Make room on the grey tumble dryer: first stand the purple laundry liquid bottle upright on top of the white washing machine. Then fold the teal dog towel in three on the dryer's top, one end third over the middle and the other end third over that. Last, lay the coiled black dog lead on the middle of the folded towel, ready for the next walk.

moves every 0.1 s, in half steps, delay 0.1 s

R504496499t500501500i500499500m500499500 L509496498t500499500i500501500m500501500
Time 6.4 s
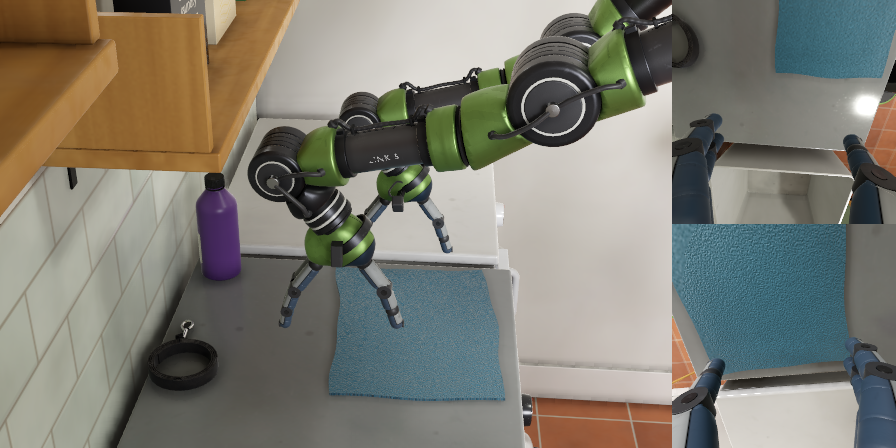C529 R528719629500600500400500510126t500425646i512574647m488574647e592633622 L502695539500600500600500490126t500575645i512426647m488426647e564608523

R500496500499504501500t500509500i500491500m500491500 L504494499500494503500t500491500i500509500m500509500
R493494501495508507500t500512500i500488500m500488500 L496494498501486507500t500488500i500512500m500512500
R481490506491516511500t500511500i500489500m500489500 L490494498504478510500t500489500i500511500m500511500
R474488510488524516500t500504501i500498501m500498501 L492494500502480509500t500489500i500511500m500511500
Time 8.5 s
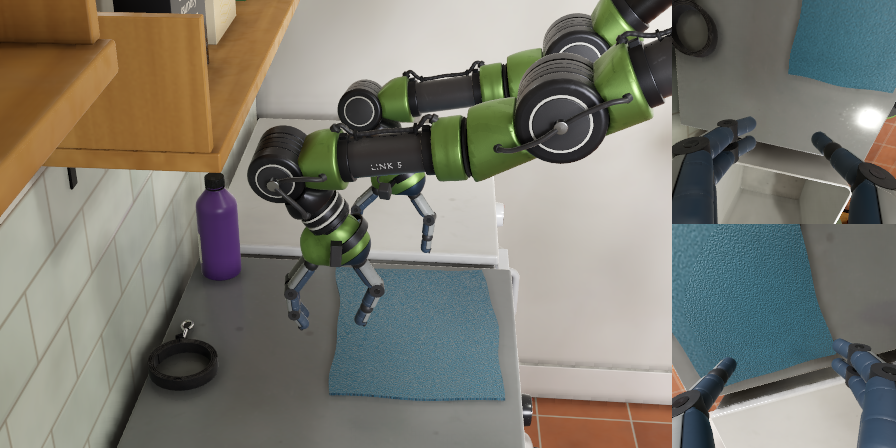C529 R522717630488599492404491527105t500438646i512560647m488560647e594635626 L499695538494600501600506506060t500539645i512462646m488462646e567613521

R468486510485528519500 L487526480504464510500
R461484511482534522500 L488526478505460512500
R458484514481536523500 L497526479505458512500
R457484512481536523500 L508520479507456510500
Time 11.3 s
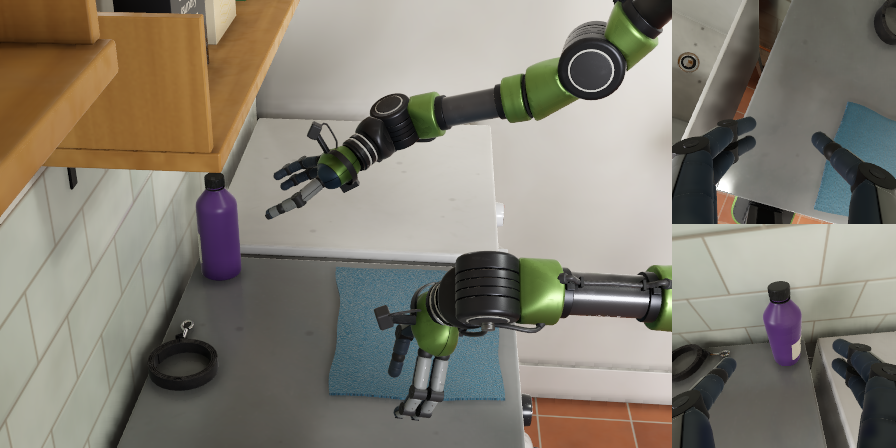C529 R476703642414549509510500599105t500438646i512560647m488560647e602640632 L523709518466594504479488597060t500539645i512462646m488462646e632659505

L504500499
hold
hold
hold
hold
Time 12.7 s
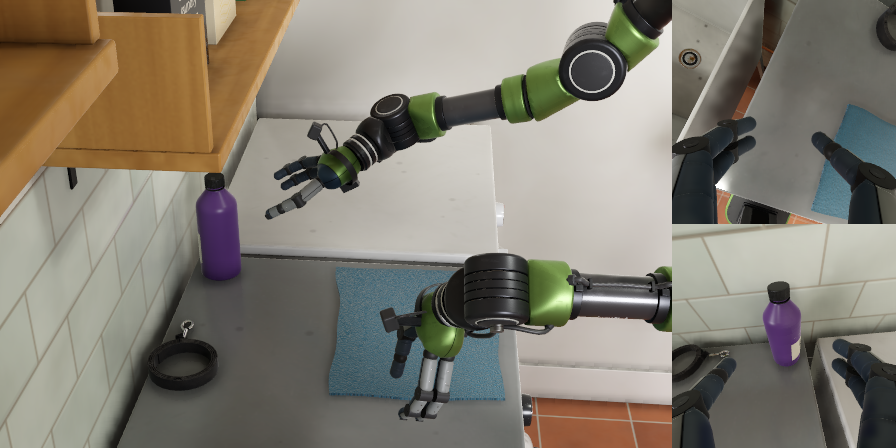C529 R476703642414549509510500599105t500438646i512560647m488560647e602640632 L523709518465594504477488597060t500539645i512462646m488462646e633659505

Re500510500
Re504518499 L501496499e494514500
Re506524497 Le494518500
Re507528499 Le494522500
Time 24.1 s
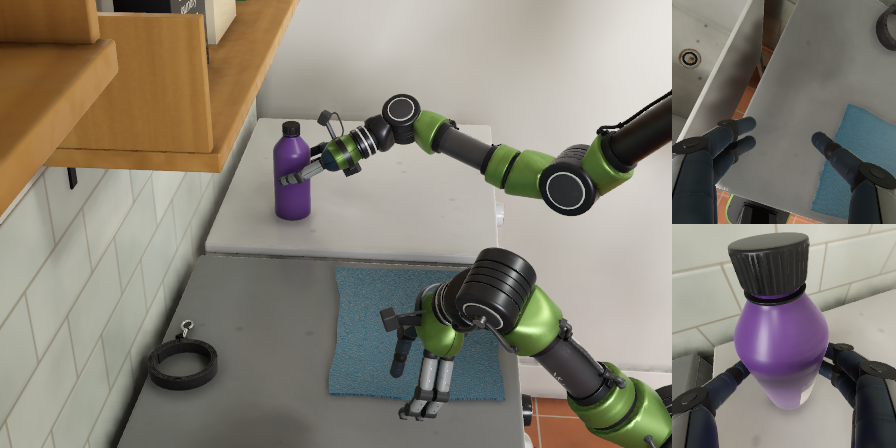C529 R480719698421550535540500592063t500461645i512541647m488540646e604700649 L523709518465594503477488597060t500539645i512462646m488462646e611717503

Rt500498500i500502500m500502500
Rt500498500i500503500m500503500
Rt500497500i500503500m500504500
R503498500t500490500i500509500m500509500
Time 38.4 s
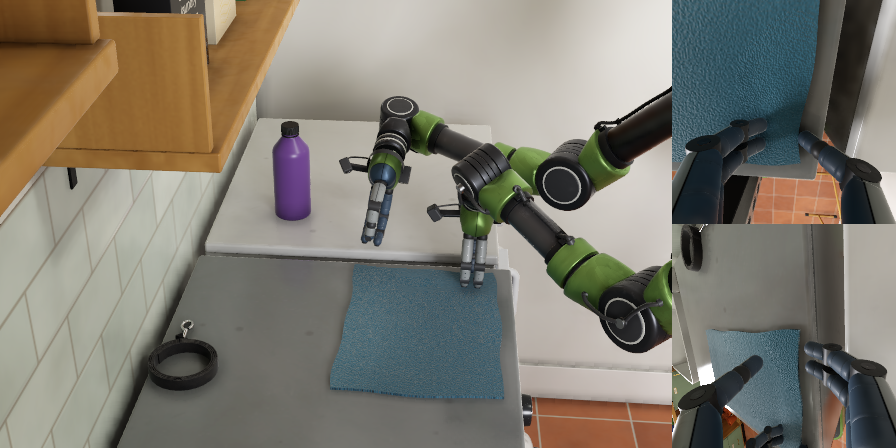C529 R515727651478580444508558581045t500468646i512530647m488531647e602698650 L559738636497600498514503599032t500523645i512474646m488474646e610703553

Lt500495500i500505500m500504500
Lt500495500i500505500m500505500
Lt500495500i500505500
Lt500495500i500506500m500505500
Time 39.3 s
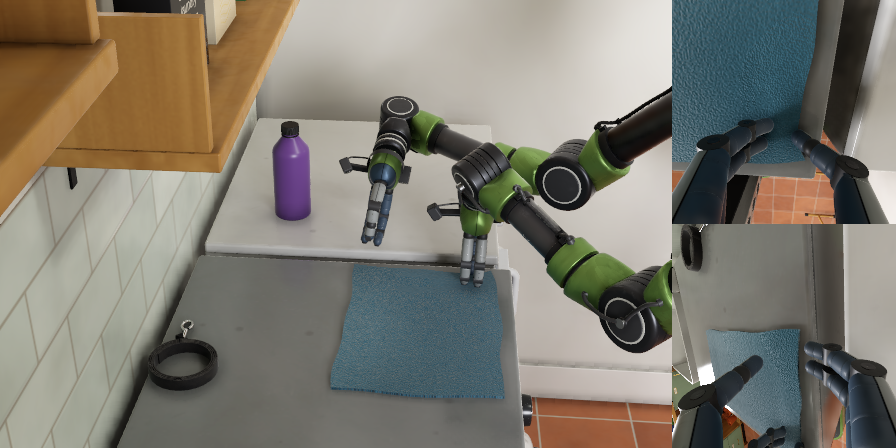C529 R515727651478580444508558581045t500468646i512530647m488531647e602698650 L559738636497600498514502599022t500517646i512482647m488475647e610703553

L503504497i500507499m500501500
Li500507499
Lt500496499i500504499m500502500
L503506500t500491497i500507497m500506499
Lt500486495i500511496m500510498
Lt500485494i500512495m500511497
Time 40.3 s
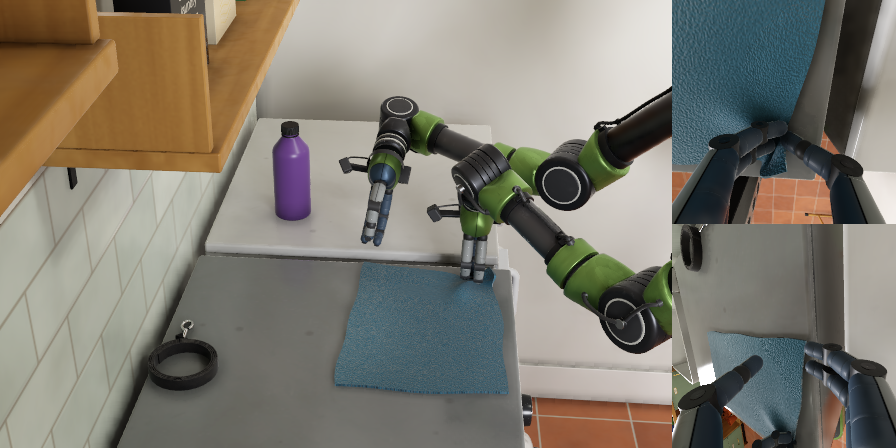C529 R515727651478580444508558581045t500468646i512530647m488531647e602698650 L559738636497600498514502599000t500504641i512495643m488485644e610703553

Lt500496499
Li500503499m500505499
Lt500495498i500504499
hold
Lm500505499
hold
L501498499
L502488496i500504499m500505499
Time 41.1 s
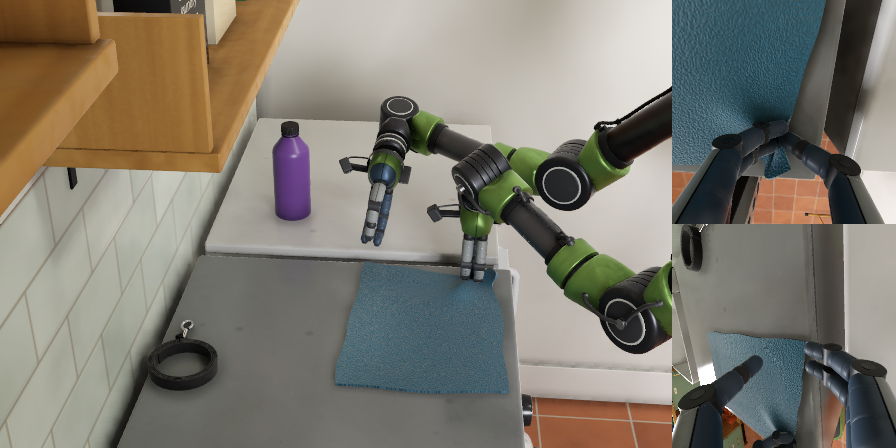C529 R515727651478580444508558581045t500468646i512530647m488531647e602698650 L559738636497600498514502599000t500503641i512496644m488486645e610703553

L502476496
L502464493499498501500i500505498
L500458492t500495499
L499454487497498506500m500502500
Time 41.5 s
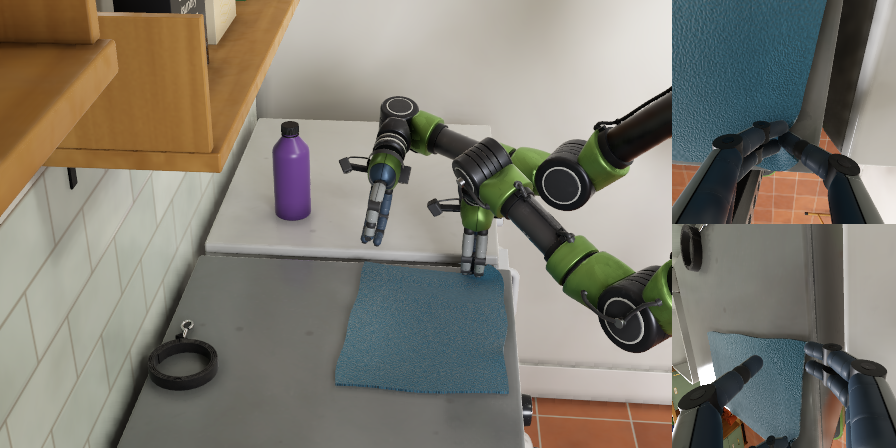C529 R515727651478580444508558581045t500468646i512530647m488531647e602698650 L559733635497600498513503599000t500503641i512496644m488490644e610702553

L496452484495496507500i500506498
L494444478491494514500t500506504i500497502m500496503
L495452480492494512500t500502504i500501502m500499503
L498470486t500503503i500501501m500500502
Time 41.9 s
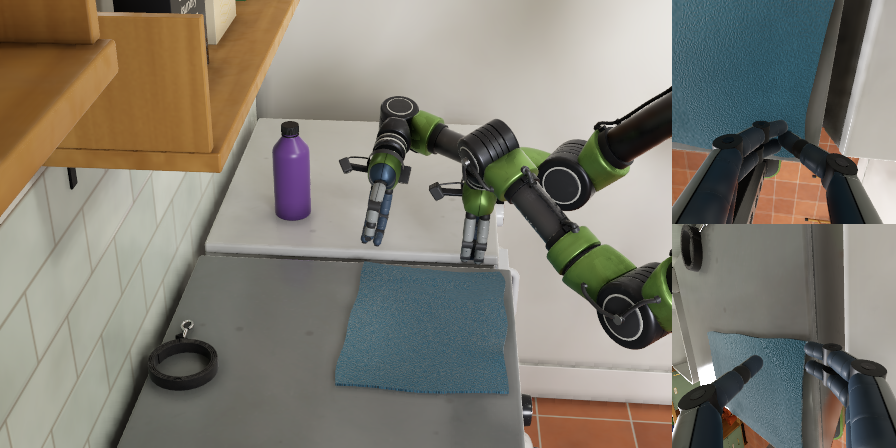C529 R515727651478580444508558581045t500468646i512530647m488531647e602698650 L558725632491599494510507599000t500505645i512494646m488489646e610702554

Lt500500501m500504501
Lm500505500
Li500501500m500505500
R508498506501502501500 L504500499500504500500t500510500i500491500m500495500
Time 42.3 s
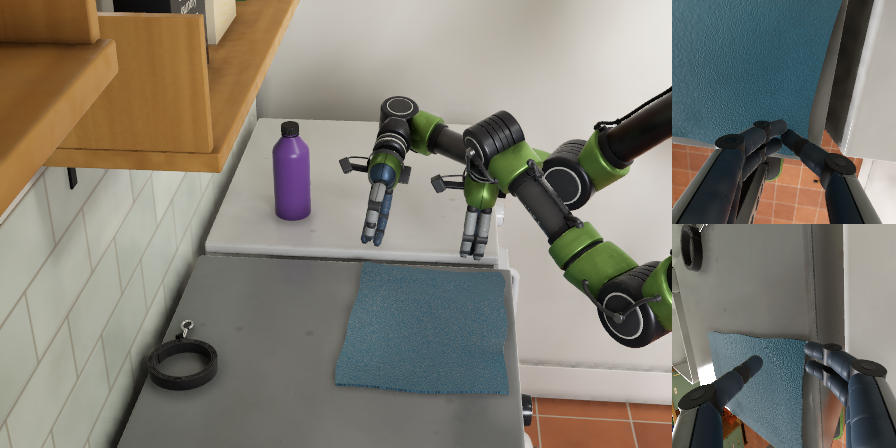C529 R515727651478580444508558581045t500468646i512530647m488531647e602698650 L557724631490599493509508599000t500505646i512495647m488493647e610701554

R519498523503504506500 L508502500501512499500t500518500i500483500m500485500
R534498543504506510500 L514506501500522497500t500525500i500476500m500476500
R543496558504508513500 L518510502499530496500t500528500i500473500m500473500
R544496560502510514500 L522512504499538496500t500528500i500471500m500471500
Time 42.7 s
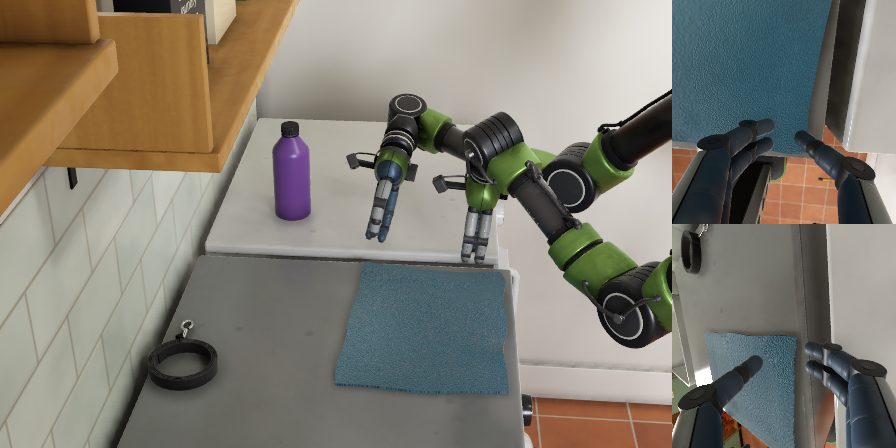C529 R519727657472580447508557581045t500468646i512530647m488531647e607701651 L559725632490599494520508598038t500529646i512474647m488473647e610701554

R537498553502508511500 L524514505499542496500t500523500i500476500m500476500
R527498535502506509500 L525516504499544496500
L525516504499542496500
R507498505 L525514504500542494500m500497499
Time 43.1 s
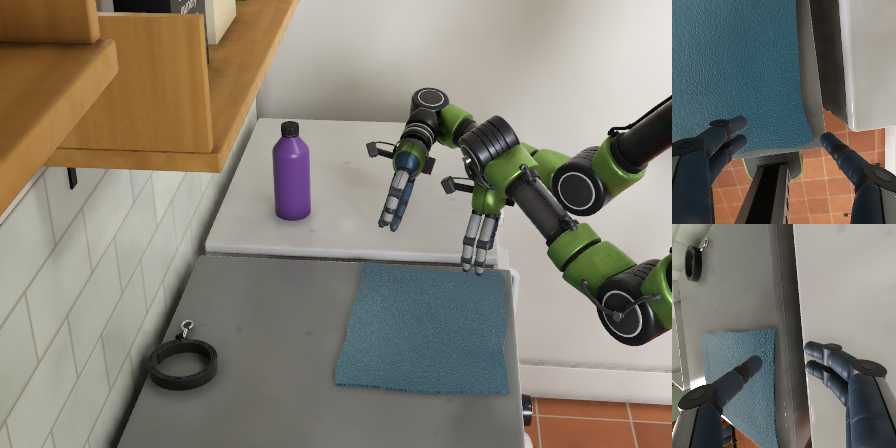C529 R524727665465579449508557582045t500468646i512530647m488531647e611703653 L563728633491599495544508590083t500551646i512451647m488450647e609701555

R503498500 L524514505500544494500
L524514505499544493500
L525516504497544494500
L525514504497542494500
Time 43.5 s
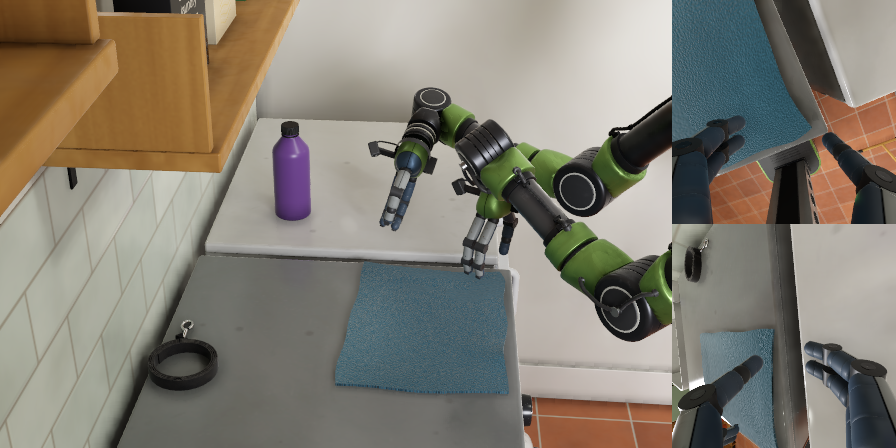C529 R524727665465579449508557582045t500468646i512530647m488531647e611703653 L567730634493600496566507575084t500551646i512450647m488449646e609699557

L525514504499540496500
L521510505499534496500
L515508502500526497500
L511504500500516497500
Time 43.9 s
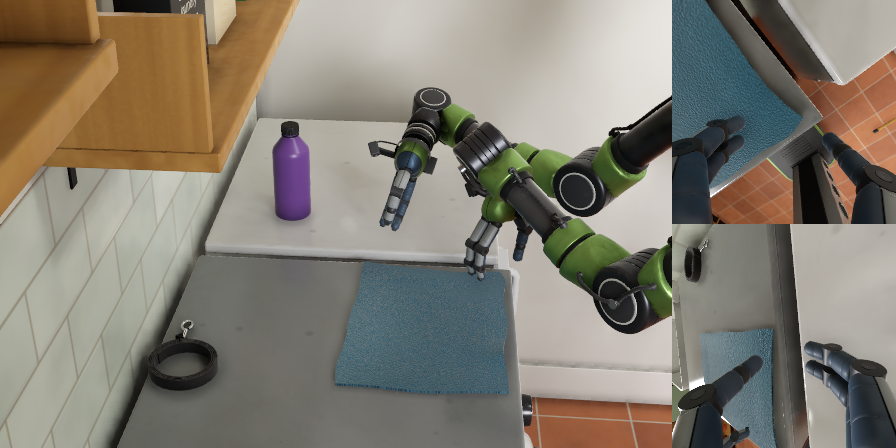C529 R524727665465579449508557582045t500468646i512530647m488531647e611703653 L571733635495600497580506559084t500551646i512450647m488449646e608698559

hold
hold
hold
L499514499
L497528503500502500500
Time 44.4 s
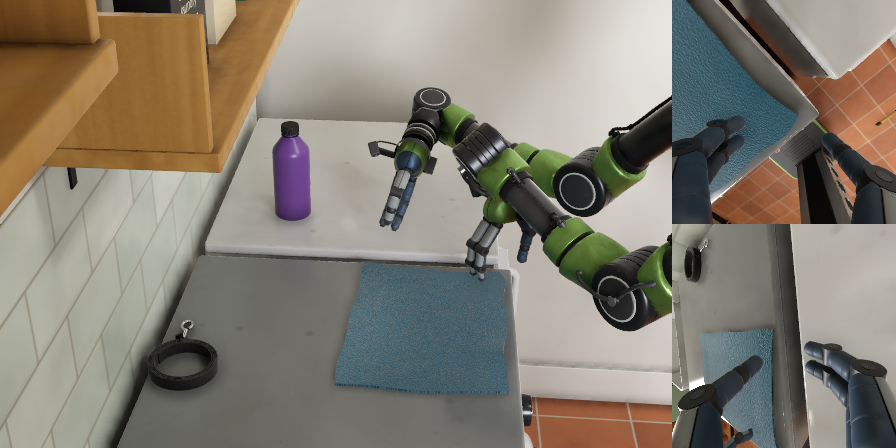C529 R524727665465579449508557582045t500468646i512530647m488531647e611703653 L571733635496600497582505557084t500551646i512450647m488449646e608698559

L499534501
L500526500t500498499i500502499m500503500
L503514497498500504500t500498500i500502500
L507508496497500508500i500502500m500504500
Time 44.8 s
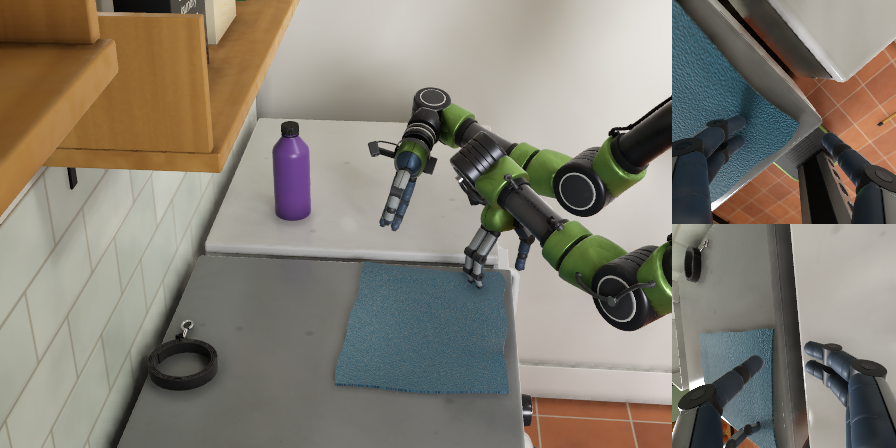C529 R524727665465579449508557582045t500468646i512530647m488531647e611703653 L571738636496600497583505556083t500550646i512451647m488450646e609698559

L517508495492500512500t500499500m500502500
L522508494489500515500t500495500i500504500m500504500
L527508494486500518500t500498500i500503500m500504500
L527508494488500519500t500495500i500505500m500506500
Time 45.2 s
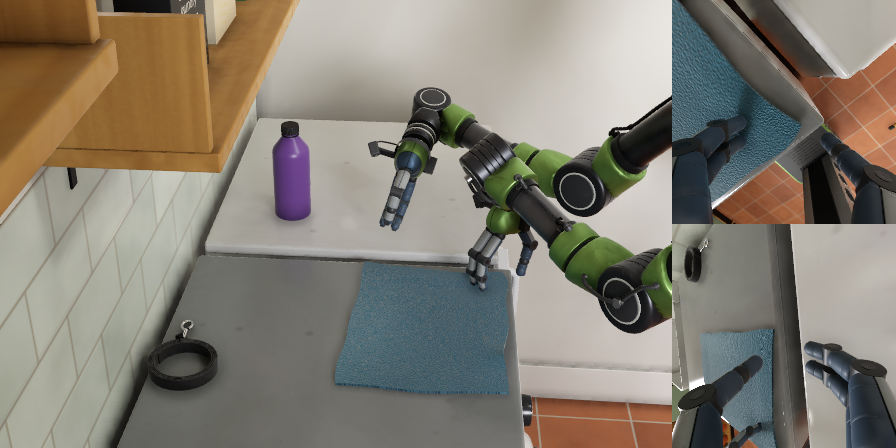C529 R524727665465579449508557582045t500468646i512530647m488531647e611703653 L573740635488599492582514555078t500547646i512452647m488452646e612699559

L527508494488500519500t500496500i500505500m500506500
L527508494488500519500t500495499i500505500m500506500
L527506494488500519500t500495499i500505500m500506500
L524506494486500518500t500495500i500509500
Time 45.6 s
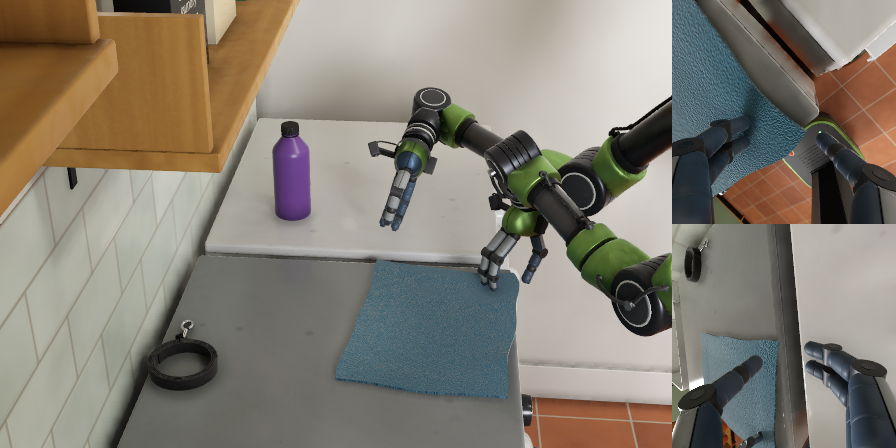C529 R524727665465579449508557582045t500468646i512530647m488531647e611703653 L577741635477596485580528554069t500543645i512456646m488456646e617701560

L517504495489500515500t500495500i500505500m500505500
L509502495492500512500t500495500i500505500m500505500
L500500494495500510500t500495500i500505500m500505500
L496498493494498508500t500495500i500509500m500509500
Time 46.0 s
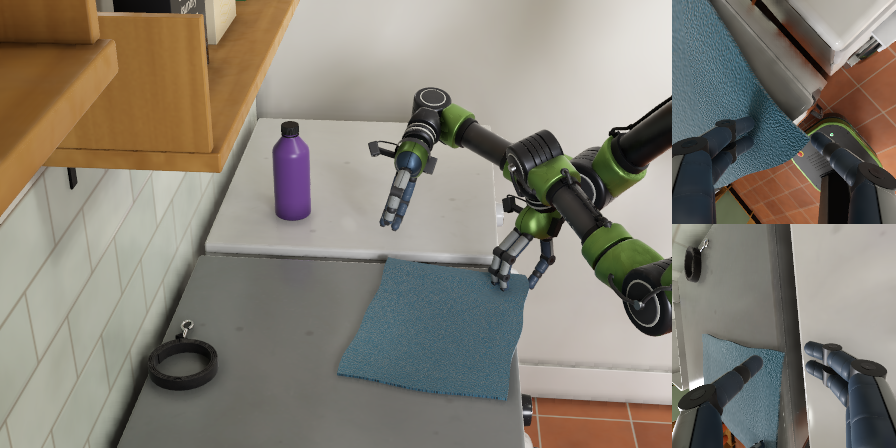C529 R524727665465579449508557582045t500468646i512530647m488531647e611703653 L579742634468592479577538551059t500537645i512461646m488461646e620702560

L496498493494500508500t500495500i500505500m500505500
L497500494494500508500t500495500i500505500m500508500
L497500494495500510500t500495500i500505500m500505500
L496500496495500510500t500496500i500505500m500505500
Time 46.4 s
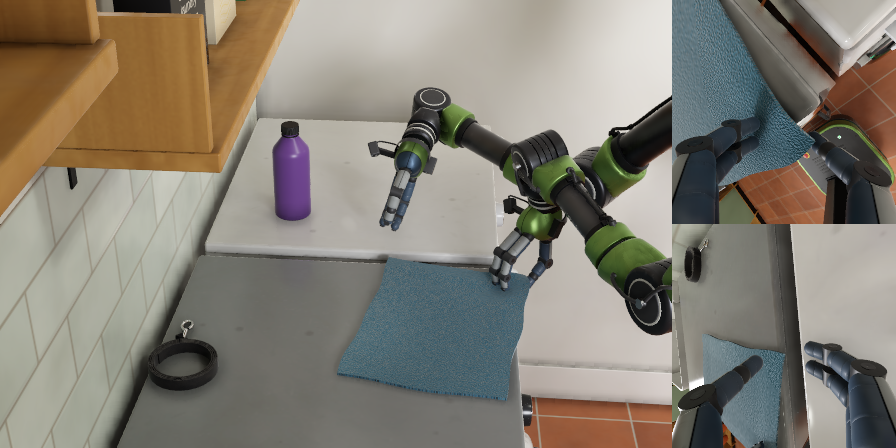C529 R524727665465579449508557582045t500468646i512530647m488531647e611703653 L578742633464590475574544550047t500531645i512466646m488467646e621702561

L496498496494500508500t500497500i500505500m500505500
L496498496495500507500i500505500m500505500
L499498496497500506500i500501500m500501500
Lt500494499i500504499m500504499
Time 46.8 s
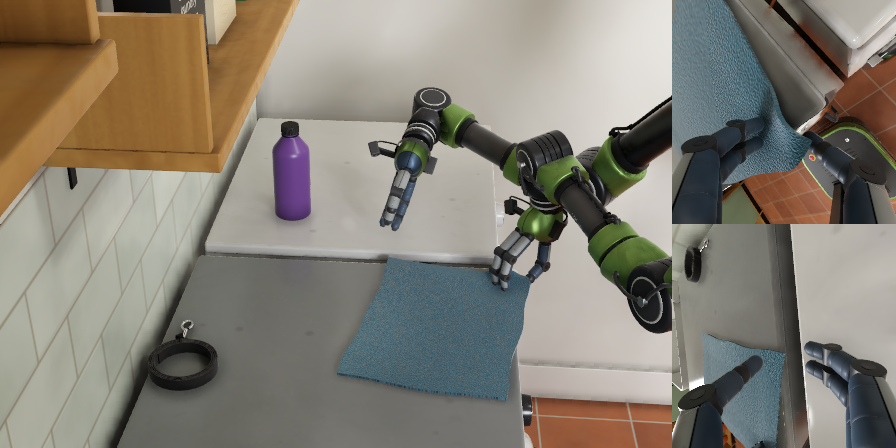C529 R524727665465579449508557582045t500468646i512530647m488531647e611703653 L577741632459587472572549549039t500528645i512471647m488471646e622701562

Lt500488497i500508498m500508498
Lt500487496i500510498m500510498
Lt500490497
Lt500497500i500505500m500505500
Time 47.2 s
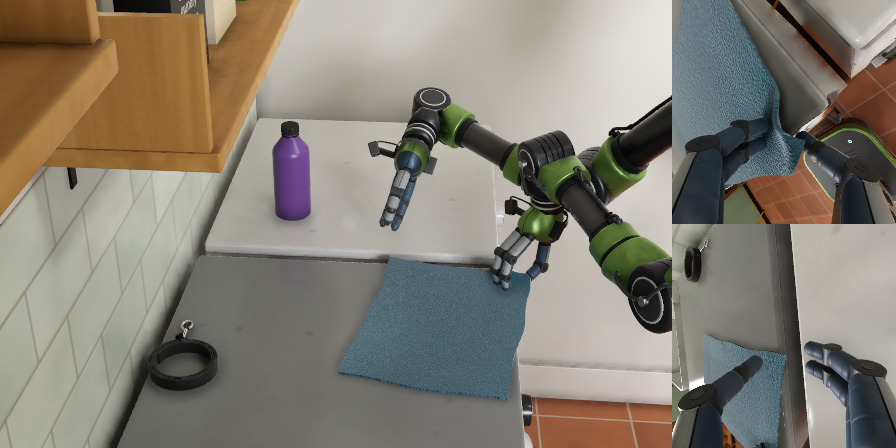C529 R524727665465579449508557582045t500468646i512530647m488531647e611703653 L577741632458587472572550549023t500517642i512477645m488477645e622701562

Lt500499501i500504500m500505500
L501498499505500490500t500502502i500503500m500503500
L500496497514500479500t500505502i500501500m500501500
L497492494521500470500t500509503i500498501m500499501
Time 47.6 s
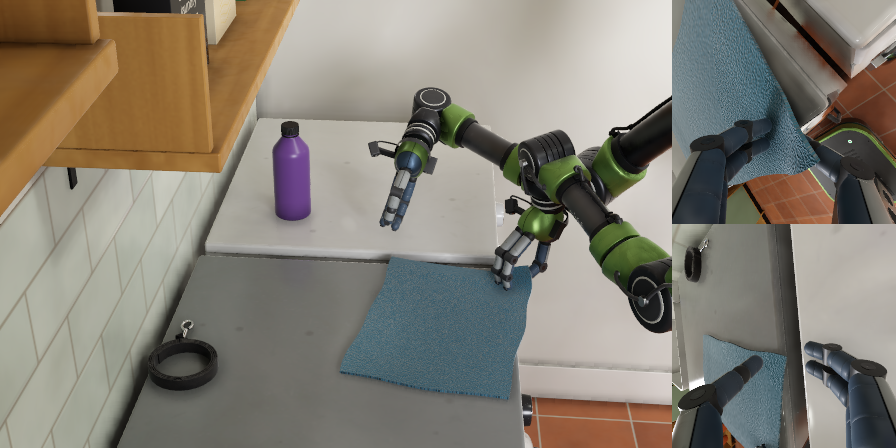C529 R524727665465579449508557582045t500468646i512530647m488531647e611703653 L577741632460588473573548549020t500516643i512478646m488478646e621701561

L496490493524500464500t500508502
L496490493524500464500
L495490494523500463500t500499500i500500501m500501500
L493492493523500466500t500497499i500501500m500502500
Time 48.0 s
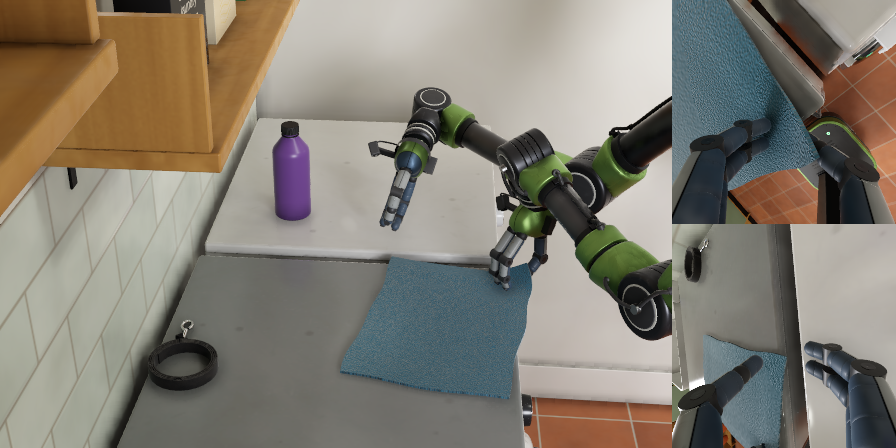C529 R524727665465579449508557582045t500468646i512530647m488531647e611703653 L577739632478597486580526554029t500524645i512477646m488477647e616702557

L493492493520500468500t500492498i500505499m500506499
L492494491518500472500t500488496i500509498m500510498
L492496491517500474500t500488496i500509497m500510497
L493496493514500479500t500491497i500508498m500508498
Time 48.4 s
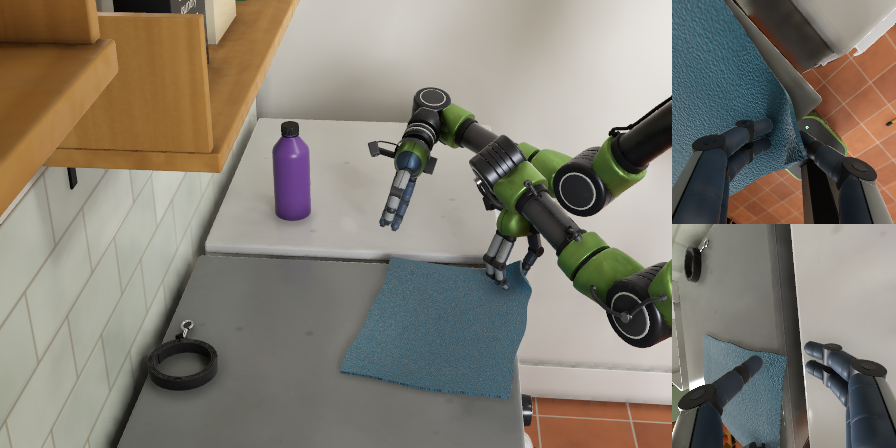C529 R524727665465579449508557582045t500468646i512530647m488531647e611703653 L576738632496600497583505556015t500515643i512482645m488483646e612702554

Lt500495499i500505499m500505499
Lt500500501i500502500m500501500
Lt500502502i500500501m500499501
Lt500503502i500499501m500498501
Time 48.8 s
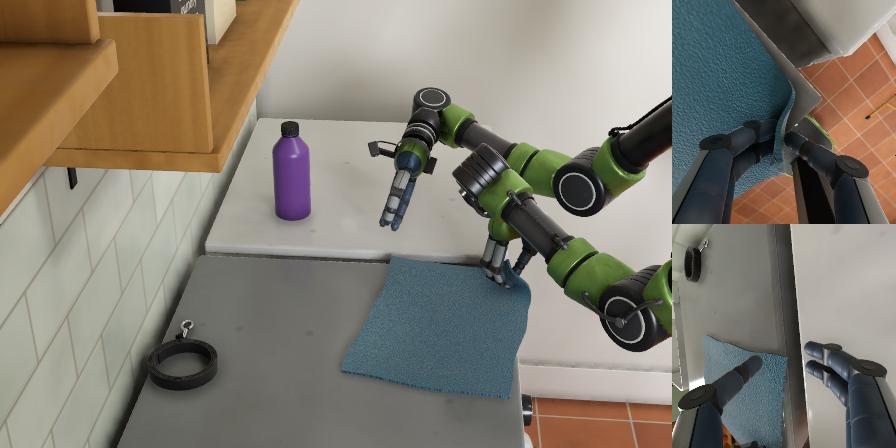C529 R524727665465579449508557582045t500468646i512530647m488531647e611703653 L575738631503600502583497556005t500509642i512487644m488488644e610702553

Lt500504502i500498501
Lm500498501
Lt500499500i500501500m500500501
Lt500494498i500504499m500504499
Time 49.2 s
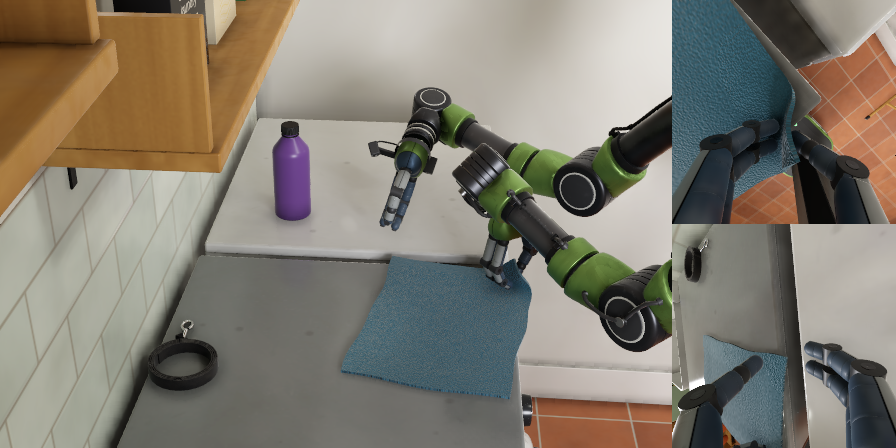C529 R524727665465579449508557582045t500468646i512530647m488531647e611703653 L575738631503600502583497556010t500513644i512486645m488486645e610702553

Lt500491496i500507498m500507498
Lt500492497i500507498m500507498
Lt500494498m500506498
Li500505499
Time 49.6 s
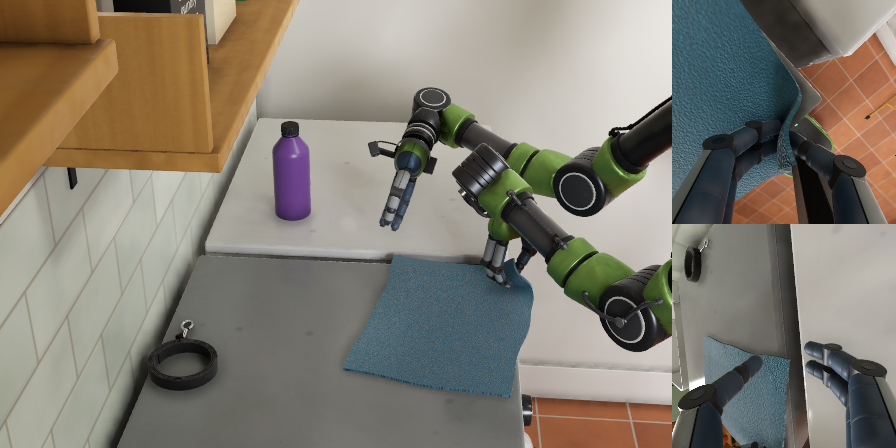C529 R524727665465579449508557582045t500468646i512530647m488531647e611703653 L575738631503600502583497556000t500507642i512490644m488490645e610702553

Lt500495498
Lm500505498
Lt500494498i500505498
hold
R507498496500502500500 L503494497m500506498
R522498491502506496500 L499480496i500506498
R537498485503510492500 L496464493501498501500
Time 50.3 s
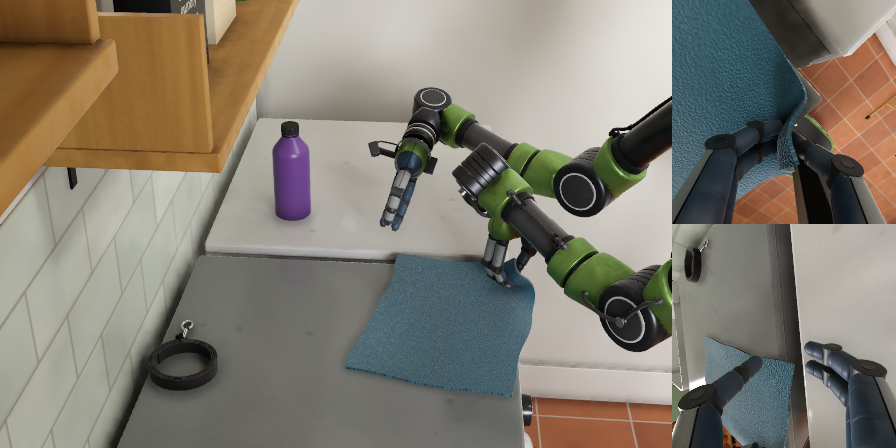C529 R525727665465579449509557582045t500468646i512530647m488531647e612704652 L575737631503600502583497556000t500507642i512490645m488490645e610702553

R548496481503512489500 L492452491503496503500
R552496480503512489500 L493450490503490506500
R553496481503512489500 L492452488504484507500
R553498481503514489500 L491454487505478512500
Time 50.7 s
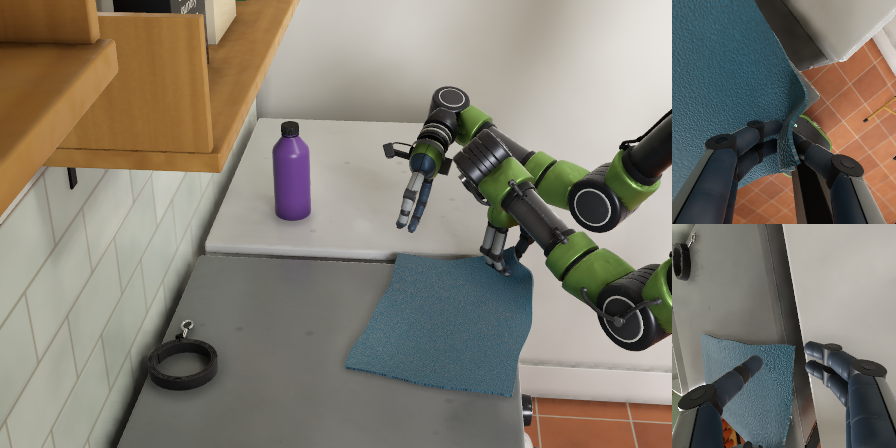C529 R533727662467582454519554582045t500468646i512530647m488531647e620710647 L573729630500600503580498560000t500507642i512490645m488490645e610702553

R552498480503514489500 L488454484508472514500
R552498480500514489500 L487454482509468519500
R550498481502512490500 L488456481509466519500t500494498
R545498484502510490500 L488456481508466520500
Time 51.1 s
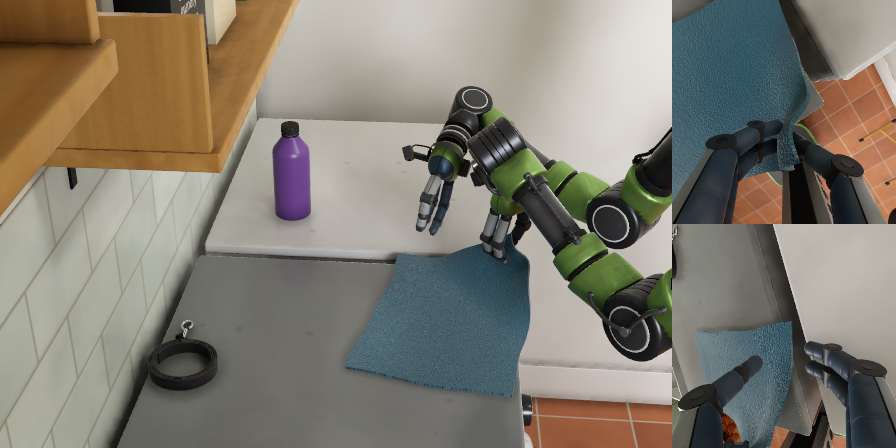C529 R542727659469585458529551581045t500468646i512530647m488531647e627715642 L571721627489599507568502573000t500506642i512490645m488490645e612705550

R527498488 L488458484509466519500
R513498493 L489462485508468517500i500506498m500507498
L491470487508476514500
L493478490504482510500t500494497
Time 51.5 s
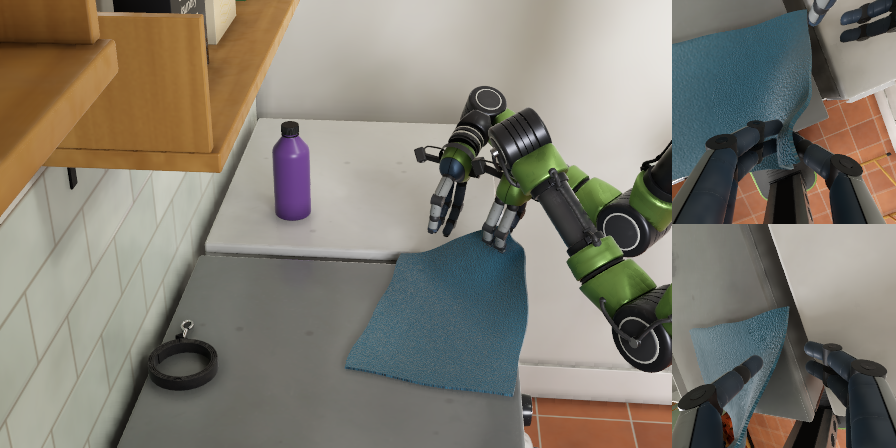C529 R546727658470586459533550580045t500468646i512530647m488531647e629716641 L568715625478597509553504585000t500506643i512490645m488490645e615708548

Lt500493497i500507497m500508497
hold
L503496497501500501500
L503498497501500501500
